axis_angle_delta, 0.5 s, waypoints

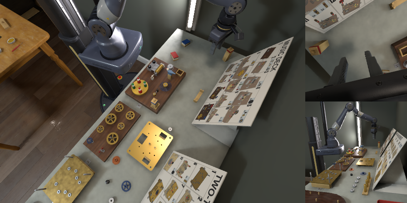R 583 103 150, 1 0 -100, -46 -89 0, 39. Base. Camera 543 -486 720, -22 37 -90, 93 37 -8

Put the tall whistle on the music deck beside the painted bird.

position: 7.8 8.8 -1.4; rotation: 0.02 -0.02 -1.00 10.7
base: 0.0 0.0 0.0
